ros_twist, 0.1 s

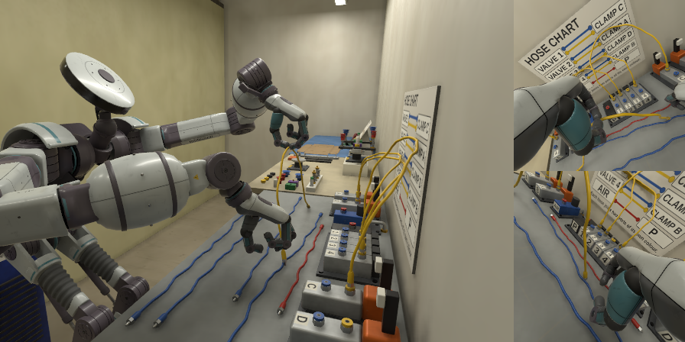R 831 -190 59, 2 4 -100, 90 44 4, 13, tips 24 35 133, 26 81 135, 9 55 93. L 826 44 285, 5 1 -100, -100 1 -5, 0, tips 25 -47 133, 28 -65 135, 9 -56 79. Base. Camera 1027 -892 433, -30 93 -22, 95 32 1

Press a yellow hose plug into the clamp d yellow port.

right_twist: {linear: {x: 0.105, y: 0.132, z: -0.085}, angular: {x: 0.10, y: -0.07, z: 0.10}}
right_gripper: {position: 0.013}
right_thumb: {thumb_x: 0.000, thumb_y: 0.000, thumb_z: 0.000}
right_index: {index_x: 0.000, index_y: 0.000, index_z: 0.000}
right_middle: {middle_x: 0.000, middle_y: 0.000, middle_z: 0.000}
left_twist: {linear: {x: 0.000, y: 0.000, z: 0.000}, angular: {x: 0.00, y: 0.00, z: 0.00}}
left_gripper: {position: 0.000}
left_thumb: {thumb_x: 0.000, thumb_y: 0.000, thumb_z: 0.000}
left_index: {index_x: 0.000, index_y: 0.000, index_z: 0.000}
left_middle: {middle_x: 0.000, middle_y: 0.000, middle_z: 0.000}
cmd_vel: {linear: {x: 0.000, y: 0.000}, angular: {z: 0.00}}
